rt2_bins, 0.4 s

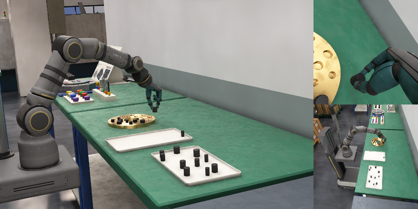R 572 189 82, -1 0 -100, 96 27 -1, 8, tips 12 24 105, 13 53 106, 5 37 55. Base. Camera -62 -1412 441, 37 91 -20, 92 -38 -5

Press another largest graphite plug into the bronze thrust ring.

0 132 178 121 128 127 139 255 128 128 128 128 128 128 128 128 128 128 128 128
